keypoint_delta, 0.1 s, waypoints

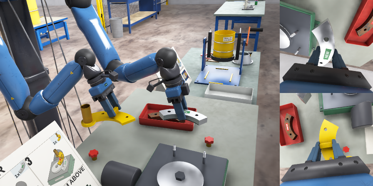R -132 484 807, 38 92 -14, -35 0 -94, 38. L 128 499 784, 26 96 -9, 33 0 94, 40. Base. Camera 657, -3 46 89, 100 7 0

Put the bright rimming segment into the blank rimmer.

R498499501487499462513499533 L497496501488499463514499536 B541476474
